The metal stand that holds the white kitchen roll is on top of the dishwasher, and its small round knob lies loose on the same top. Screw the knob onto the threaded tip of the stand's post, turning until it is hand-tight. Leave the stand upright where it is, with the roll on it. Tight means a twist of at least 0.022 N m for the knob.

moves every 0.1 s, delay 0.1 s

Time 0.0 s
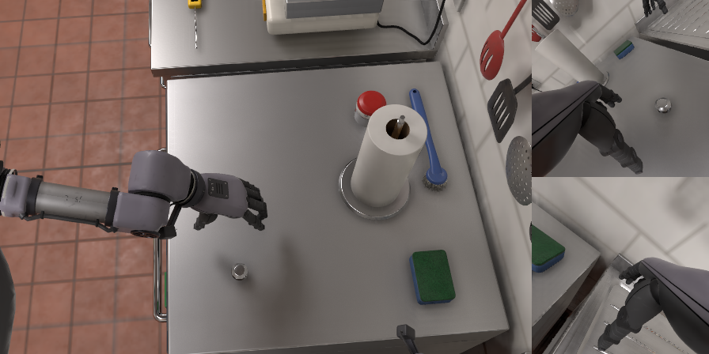C565 R577752273500600500600500508096t515488623i526605624m505606625r484606622l460602603e495665226 L484752344500600500400500492096t515512623i526395624m505394625r484394622l460398603e384676333

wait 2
Lr501511501l500502501
Lr504542494l505524507
Lr505563467l511553495
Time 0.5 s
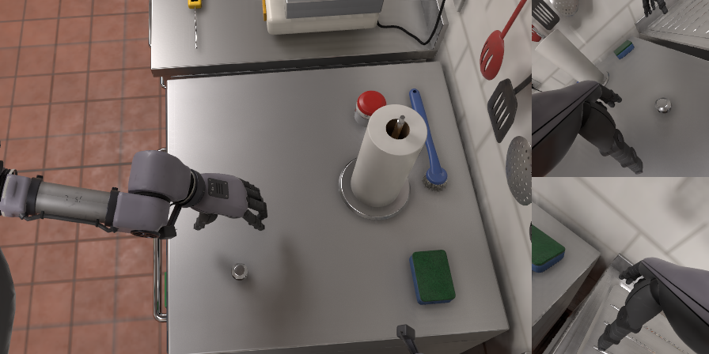C565 R577752273500600500600500508096t515488623i526605624m505606625r484606622l460602603e495665226 L484752344500600500400500492096t515512623i526395624m505394625r484396622l460398603e384676333

Lr504552447l512561468
Lr501525456l508541453
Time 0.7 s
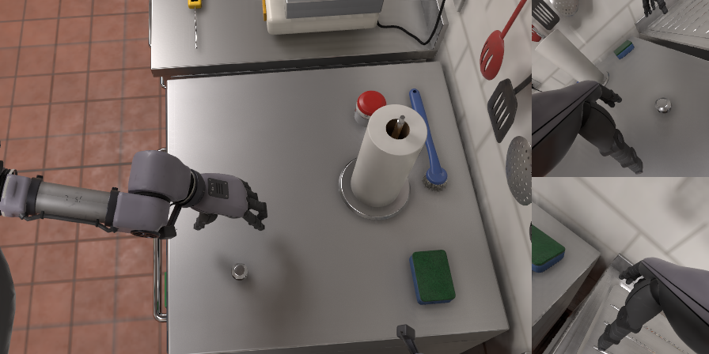C565 R577752273500600500600500508096t515488623i526605624m505606625r484606622l460602603e495665226 L484752344500600500400500492096t515512623i526395624m505394625r487435615l466423610e384676333

Lr500505477l502512464
Lr500501493l499499484
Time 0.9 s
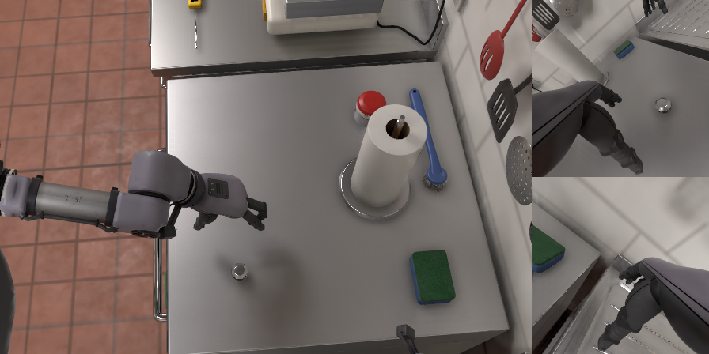C565 R577752273500600500600500508096t515488623i526605624m505606625r484606622l460602603e495665226 L484752344500600500400500492096t515512623i526395624m505394625r489460575l473463578e384676333

Lr500500495l500499494
L500500500500501500500t500497501i500503501m500504500l500500496
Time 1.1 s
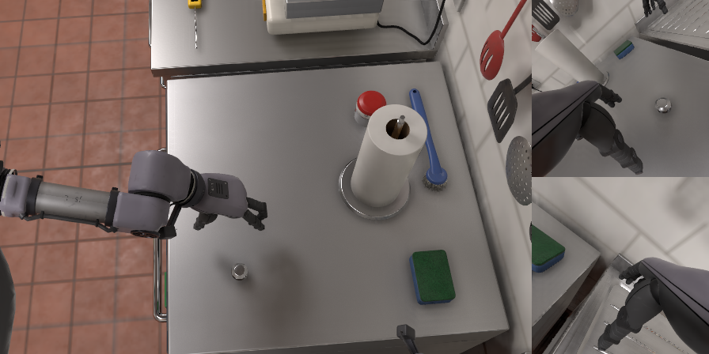C565 R577752273500600500600500508096t515488623i526605624m505606625r484606622l460602603e495665226 L484752344500600500400500492096t515512623i526395624m505394625r489461570l473462563e384676333

L500500500500502500500t500493501i499507501m500507500
L500500500500502500500t500490501i499510501m500510500
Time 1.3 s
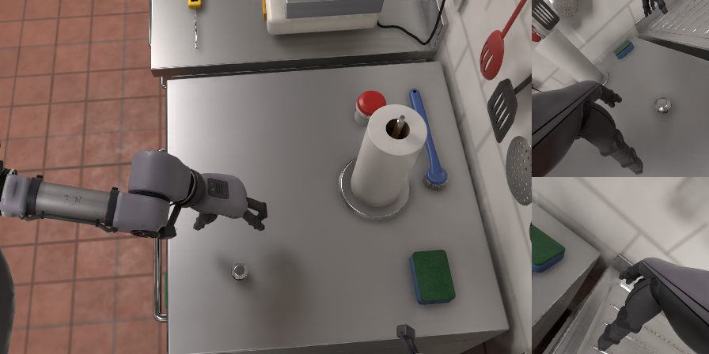C565 R577752273500600500600500508096t515488623i526605624m505606625r484606622l460602603e495665226 L484752344500600500400500493096t515512623i526395625m505394625r489460567l473462561e384676333

Lt500489501i499511500m500511500
Lt500489500i499510500m500511500
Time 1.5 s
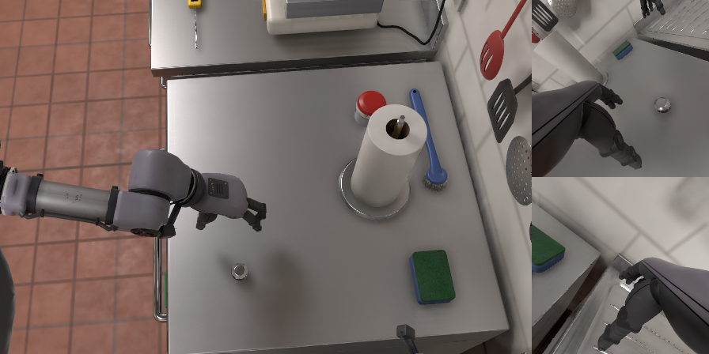C565 R577752273500600500600500508096t515488623i526605624m505606625r484606622l460602603e495665226 L484752344500600500400500494089t515506624i525402626m505400625r489460567l473462560e384676334

Lt500489500i499510500m500511500
Lt500499500i500501500m500501500
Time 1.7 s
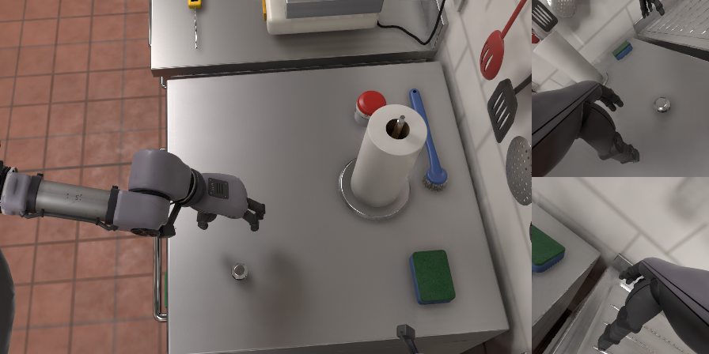C565 R577752273500600500600500508096t515488623i526605624m505606625r484606622l460602603e495665226 L484752344500600500400500495076t515499625i525408626m505407625r489460567l473462560e384676334

Lt500490500i500505500m500506500r500500498l500500499
Lt500498500i500501500m500502500r500500499l500501500
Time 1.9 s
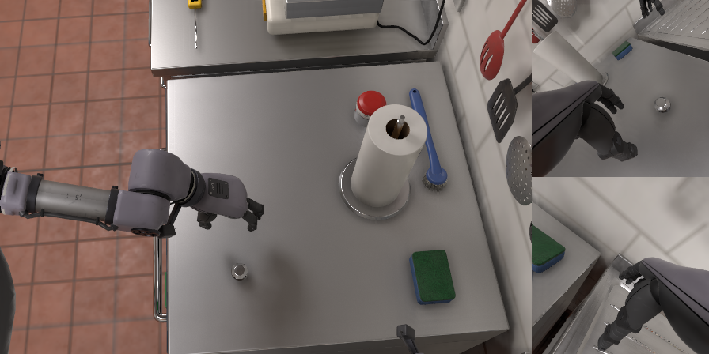C565 R577752273500600500600500508096t515488623i526605624m505606625r484606622l460602603e495665226 L484752344500600500400500495066t515494625i524413626m505412625r489460567l473462560e384676334

L501500496500499500500t500497500i500504500m500505500l500500501
L502500489500497500500t500499500i500501500l500500501
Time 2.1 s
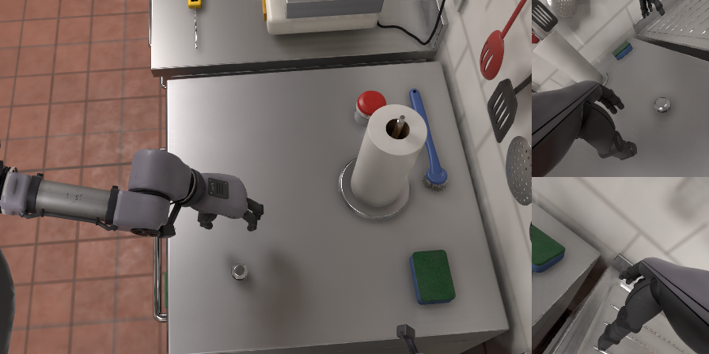C565 R577752273500600500600500508096t515488623i526605624m505606625r484606622l460602603e495665226 L484752344500600500400500495061t515490625i524414626m505414625r489460565l473463559e384676334

L504500481500494499500t501486499i500507500m500507499r500500499l500499498
L505499475500492499500t500499500i500501500m500501500r500500501l500500499
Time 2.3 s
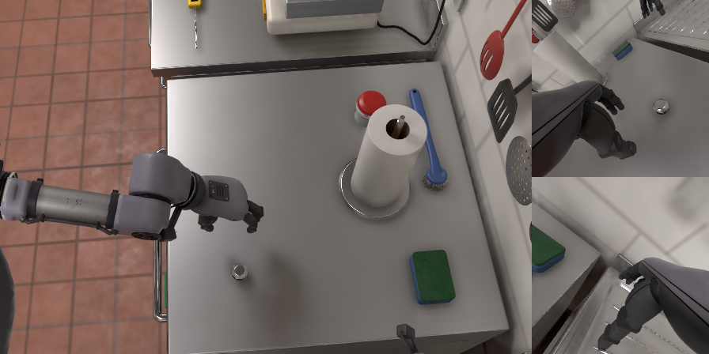C565 R577752273500600500600500508096t515488623i526605624m505606625r484606622l460602603e495665226 L485752342500600500400500492061t515491625i524415626m505416625r489460565l473463560e384678330

L506498472500491500500t500496500i500503500m500503500r500500501
L507496471500490500500t499506500i500498500m500498501l500500501
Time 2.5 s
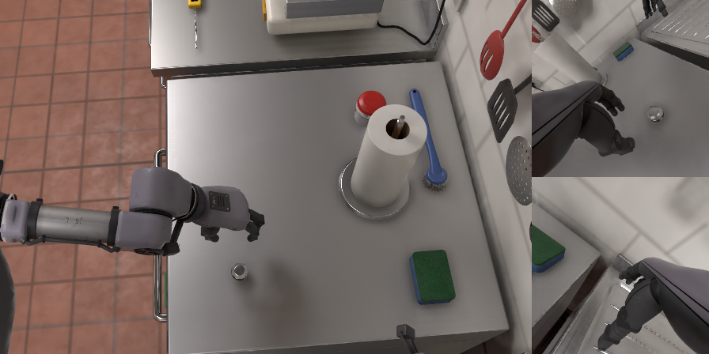C565 R577752273500600500600500508096t515488623i526605624m505606625r484606622l460602603e495665226 L486752337501600500401501486049t516483624i524419626m505419625r489460565l473462558e385680321

L507494473500490500500m500499500
L506494479500492501500
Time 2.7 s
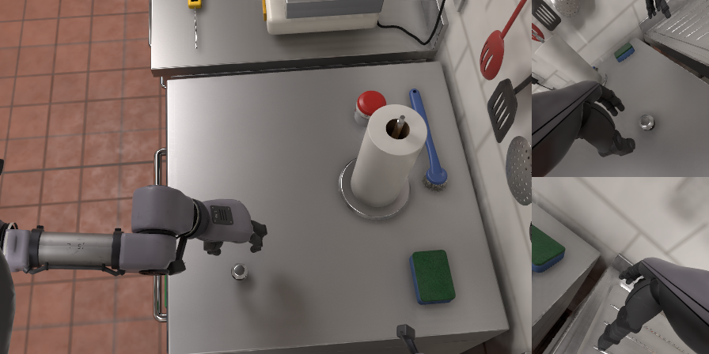C565 R577752273500600500600500508096t515488623i526605624m505606625r484606622l460602603e495665226 L487751331501600500402501479052t515486625i524418626m505419625r489460566l473463559e386683310

L504496487500495501500
L502498494
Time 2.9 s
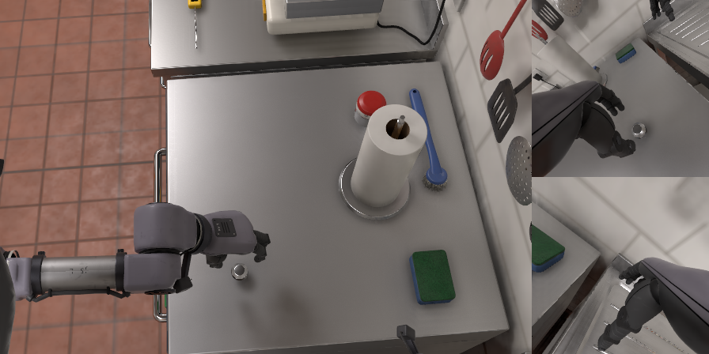C565 R577752273500600500600500508096t515488623i526605624m505606625r484606622l460602603e495665226 L489749326500600500404500473056t515489624i524417626m505418625r489460566l473462559e389684300

hold
hold
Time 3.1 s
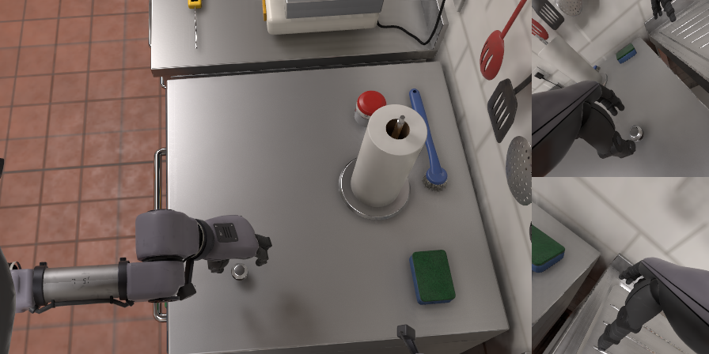C565 R577752273500600500600500508096t515488623i526605624m505606625r484606622l460602603e495665226 L489749324500600500404500471057t515489624i524417626m505417625r489460566l473462559e389684297

hold
L500502500
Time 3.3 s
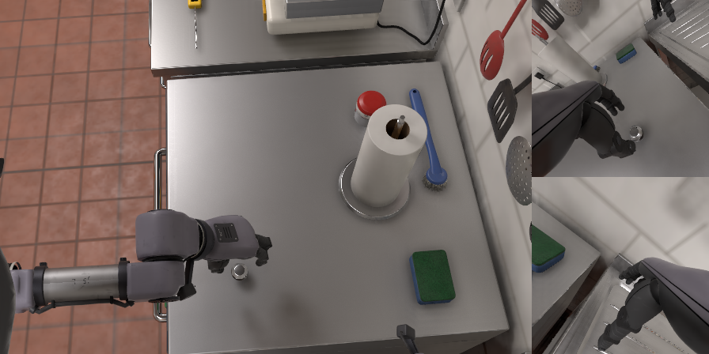C565 R577752273500600500600500508096t515488623i526605624m505606625r484606622l460602603e495665226 L489749324500600500404500471057t515489624i524417626m505417625r489460566l473462559e389684297

L500509499
L500516499t500498500i500501500m500502500
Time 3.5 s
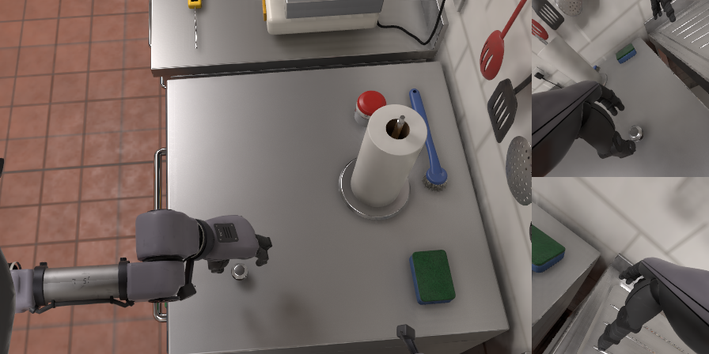C565 R577752273500600500600500508096t515488623i526605624m505606625r484606622l460602603e495665226 L489749324500600500404500471057t515489624i524417626m505417625r489460566l473462559e390684297

L500521499t500495500i500504500m500505500
L500524500
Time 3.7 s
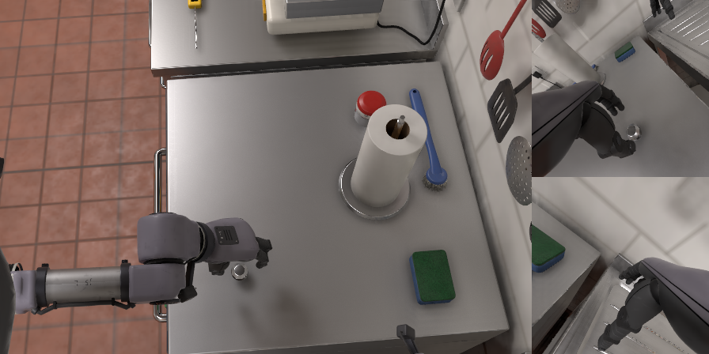C565 R577752273500600500600500508096t515488623i526605624m505606625r484606622l460602603e495665226 L489753324500600500404500471057t515489624i524417626m505418625r489460566l473462559e390684297

L500522500t500495500i500504500m500505500
L500516500t500496500i499505500m500505500
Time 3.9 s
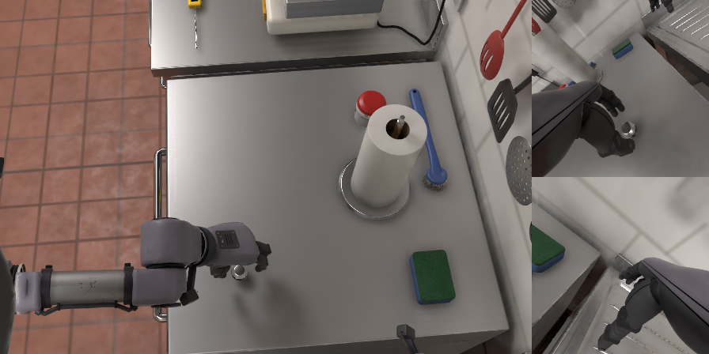C565 R577752273500600500600500508096t515488623i526605624m505606625r484606622l460602603e495665226 L489758324500600500404500471050t515485624i523420626m505421625r489460566l473462559e391685298

L500509500t500496500i500505500m500505500
Lt500496500i499506500m500505500
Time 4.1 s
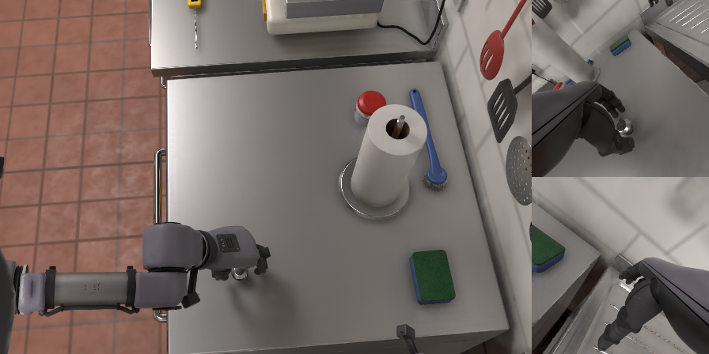C565 R577752273500600500600500508096t515488623i526605624m505606625r484606622l460602603e495665226 L489762324500600500404500471045t515483624i523422626m505424625r489460566l473462559e393686299

Lt500496500i499506500m500505500
Lt500496500i499506500m500505500
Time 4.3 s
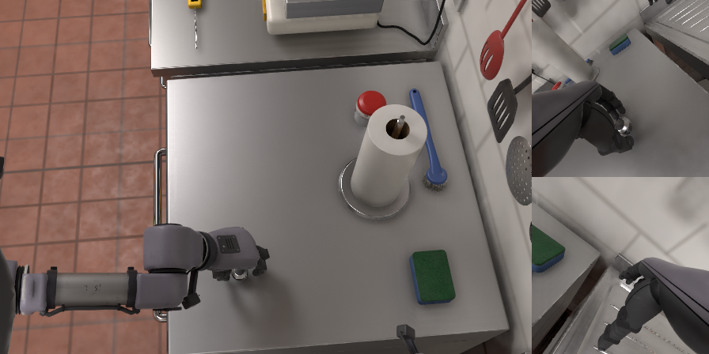C565 R577752273500600500600500508096t515488623i526605624m505606625r484606622l460602603e495665226 L489762324500600500404500471040t515481624i523426626m505427625r489460566l473462559e393686299

Lt500496500i499507500m500505500
Lt500496500i499507500m500505500
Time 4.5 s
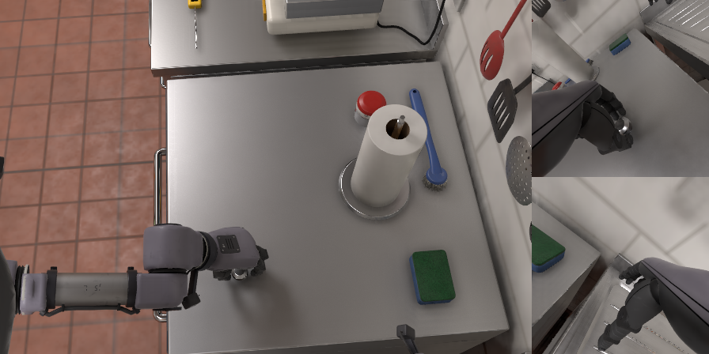C565 R577752273500600500600500508096t515488623i526605624m505606625r484606622l460602603e495665226 L489762324500600500404500471034t515479624i523429626m505430625r489460566l473462559e393686299

Lt500495500i499507499m500505500
Lt500500499m500505500
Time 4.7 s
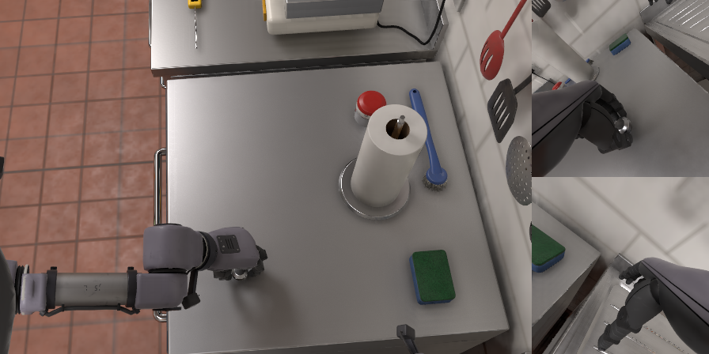C565 R577752273500600500600500508096t515488623i526605624m505606625r484606622l460602603e495665226 L489762324500600500404500471029t515477625i522433626m505433625r489460566l473462559e393686299

Lt500496499m500501499
Lt501490498i500505499m500502499r500499498l500500498
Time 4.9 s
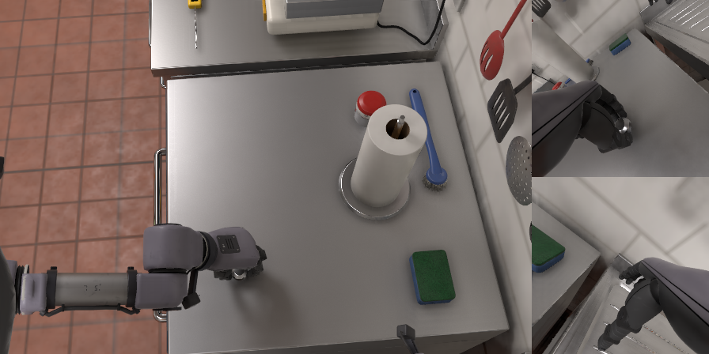C565 R577752273500600500600500508096t515488623i526605624m505606625r484606622l460602603e495665226 L489762324500600500404500471027t515477625i522435626m505435626r489460566l473462559e393686299

Lt502484497i500506499m500503498r500500497
Lm500505498l500500497
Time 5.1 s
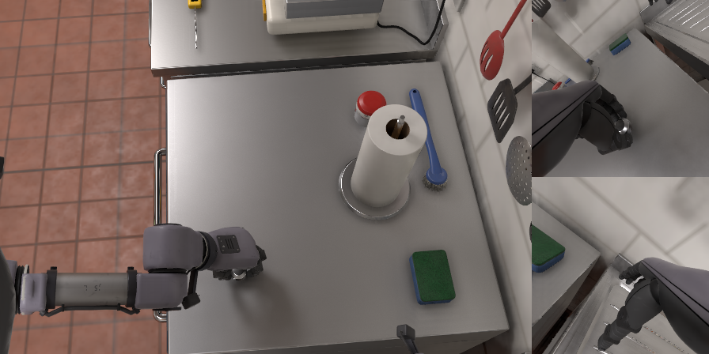C565 R577752273500600500600500508096t515488623i526605624m505606625r484606622l460602603e495665226 L489762324500600500404500471027t515477624i522436626m505435625r489460566l473462559e393686299

L500498500t501490498m500504498r500500497
L500488500r500500497l500500498
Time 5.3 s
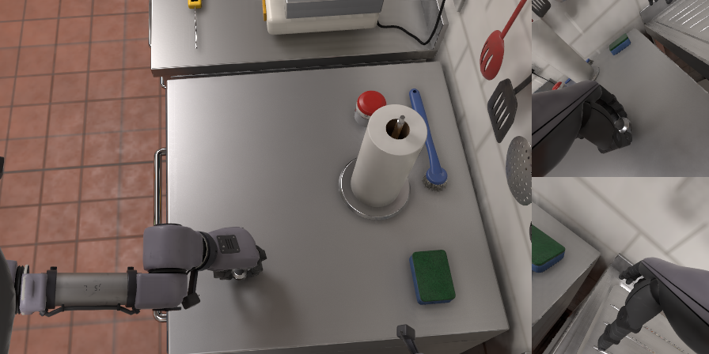C565 R577752273500600500600500508096t515488623i526605624m505606625r484606622l460602603e495665226 L489762324500600500404500471025t515475624i522435626m505434625r489460564l473462557e393686299

L501476501500499500500m500504499l500500498
L506464504500496500500r500500497l500500498
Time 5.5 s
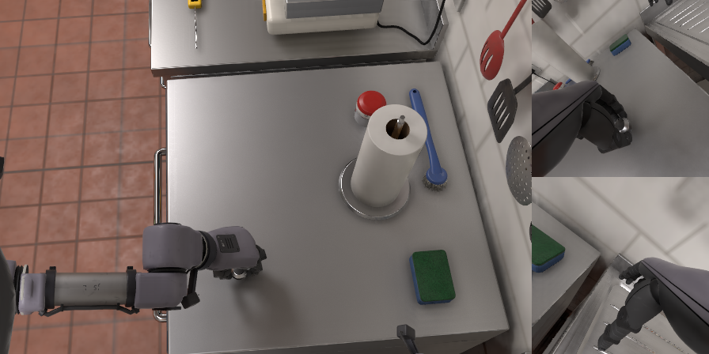C565 R577752273500600500600500508096t515488623i526605624m505606625r484606622l460602603e495665226 L489760324500600500404500471025t515475624i522436626m505435625r489460562l473462556e392685298

L512457507500493500500
L518453511500489500500t501490498r500499497l500499498
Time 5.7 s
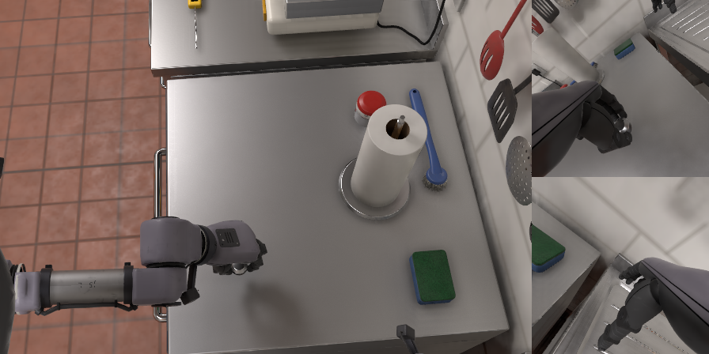C565 R577752273500600500600500508096t515488623i526605624m505606625r484606622l460602603e495665226 L490753325500600500405500468025t515475624i522436626m505435625r489460561l473462555e391685298

L522456514500485500500t501488498m500505498r500499497l500499498
L524456516500482500500t501487497i499507498m500506498l500499498
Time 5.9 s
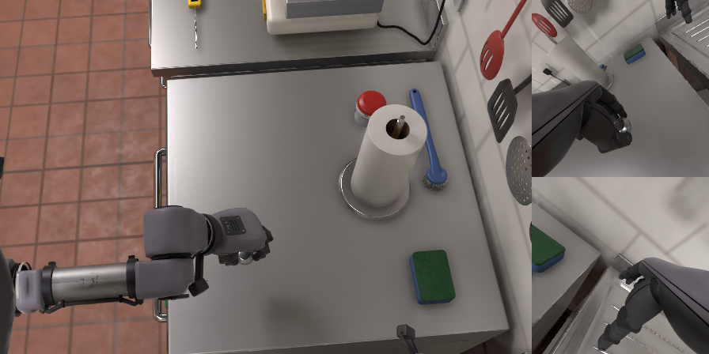C565 R577752273500600500600500508096t515488623i526605624m505606625r484606622l460602603e495665226 L494743327500600500408500461025t515475624i522436626m505435625r489460559l473462554e393686297

L526456516500481500500i499508498r500499498l500499498
L526457517500482501500t502487497r500499499
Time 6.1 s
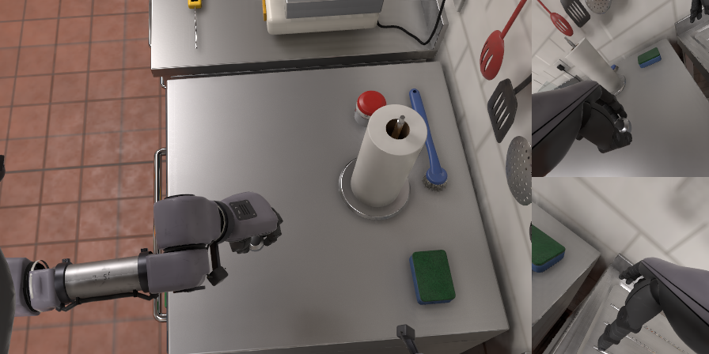C565 R577752273500600500600500508096t515488623i526605624m505606625r484606622l460602603e495665226 L499733330500600500414500449025t515475624i522436626m505435625r488459557l473461553e399688297

L525458516501482501500r500498499l500499499
L525457517501482500500
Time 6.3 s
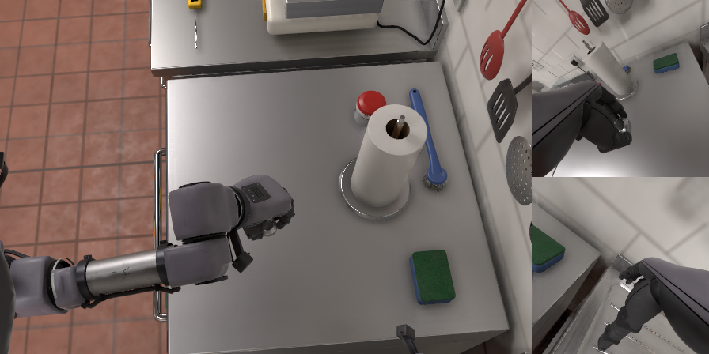C565 R577752273500600500600500508096t515488623i526605624m505606625r484606622l460602603e495665226 L504723334500600499422500438025t514475624i522436626m505435625r488458556l472461551e408691298

L526457516500482500500
L527456517500482501500
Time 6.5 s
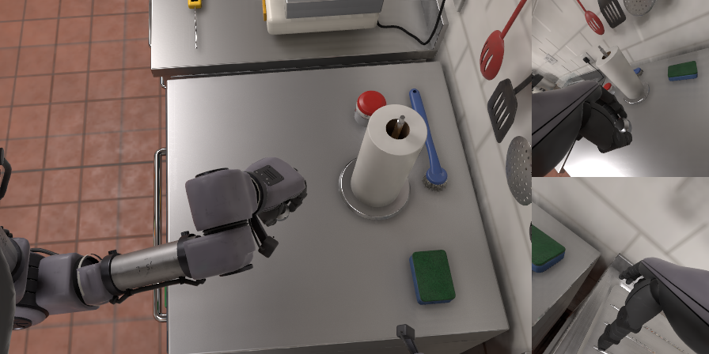C565 R577752273500600500600500508096t515488623i526605624m505606625r484606622l460602603e495665226 L509714337500600500431500428025t515475624i522436626m505435625r488457556l472460551e418693299

L527457517501482501500
L528458518501482500500
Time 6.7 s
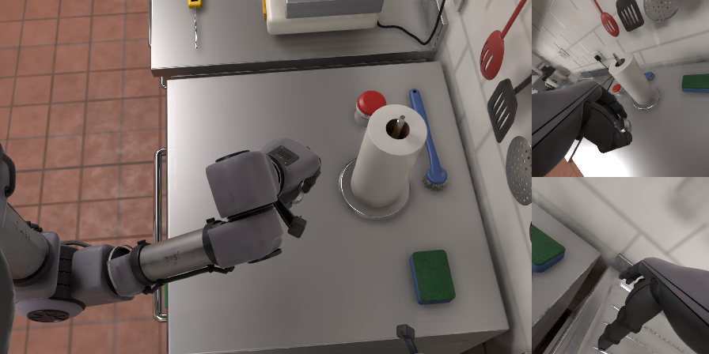C565 R577752273500600500600500508096t515488623i526605624m505606625r484606622l460602603e495665226 L515705341500600499441500419025t515475624i522436626m505435625r488457555l472460551e431694302

L529461519500482500500
L533468522500482501500
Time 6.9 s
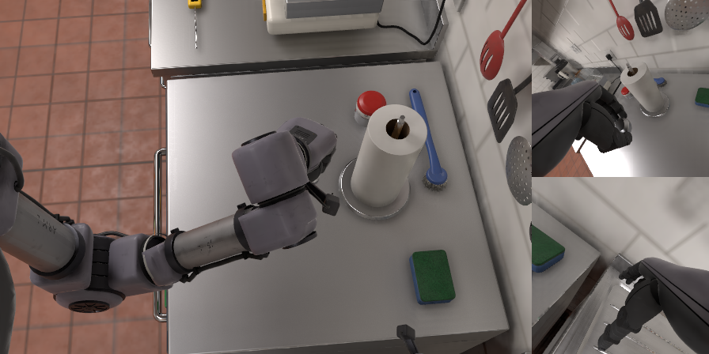C565 R577752273500600500600500508096t515488623i526605624m505606625r484606622l460602603e495665226 L521696345501600500453500412025t515475624i522436626m505435625r488457555l472460551e444693305

L538475525501482501500
L541485527501482500500
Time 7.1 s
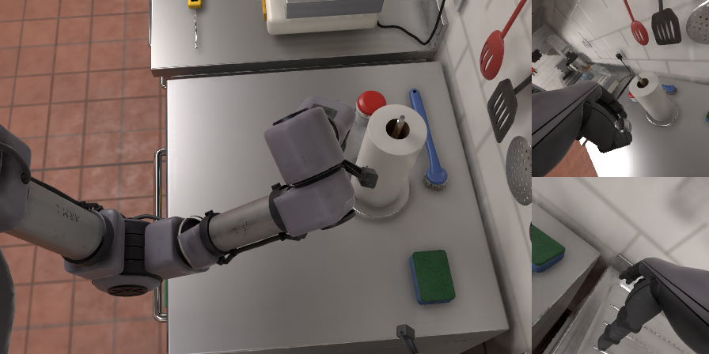C565 R577752273500600500600500508096t515488623i526605624m505606625r484606622l460602603e495665226 L528688350500600499466500406025t515475624i522436626m505435625r488457555l472460551e457689310

L542494527500484500500
L541499527500488500500
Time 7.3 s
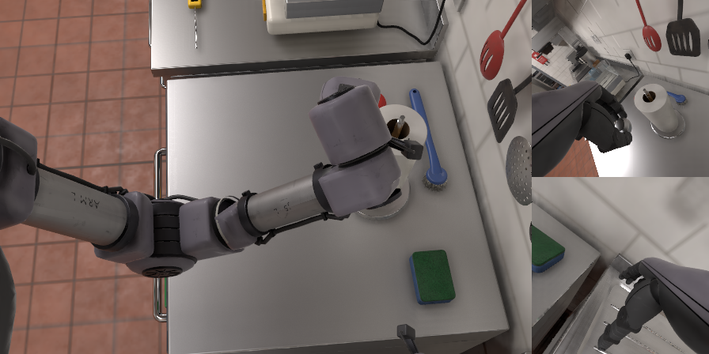C565 R577752273500600500600500508096t515488623i526605624m505606625r484606622l460602603e495665226 L537685356500600500479500402025t515475624i522436626m505435625r488457555l472460551e468684315

L538501526501492499500
L533502522
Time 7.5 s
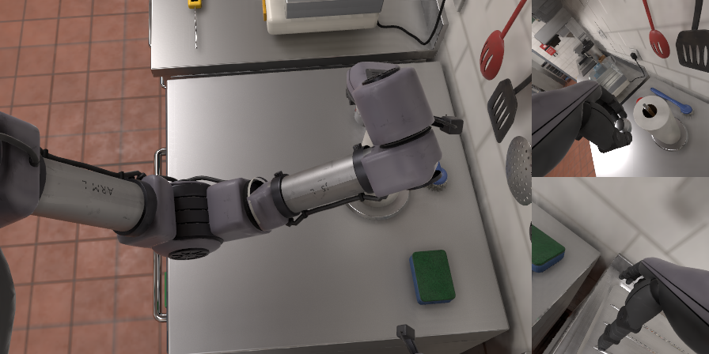C565 R577752273500600500600500508096t515488623i526605624m505606625r484606622l460602603e495665226 L546684362499600499489499401025t515475624i522436626m505435625r488457555l472460551e477679319

L526502516500498499500
L514502508500491499500
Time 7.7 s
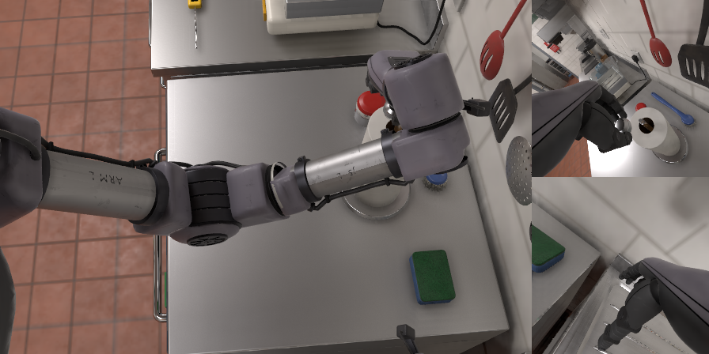C565 R577752273500600500600500508096t515488623i526605624m505606625r484606622l460602603e495665226 L553684367500600500493500400025t515475624i522436626m505435625r488457556l472460551e482674322

L504501503501483500500
L500501500501479500500
